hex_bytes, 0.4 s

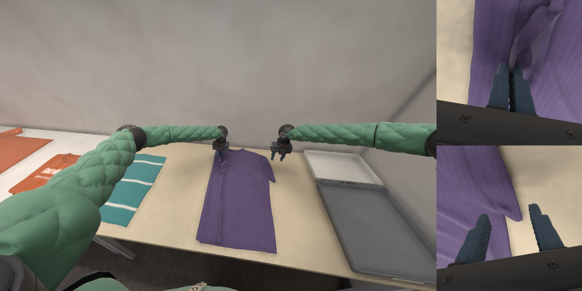R 374 679 647, 0 100 0, 99 0 -13, 47. L 17 754 749, 0 100 0, 99 0 -15, 4. Base. Camera 822, 0 66 75, 100 0 0

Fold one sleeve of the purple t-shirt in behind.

800800800800800800922811862712800800800FB8800800800
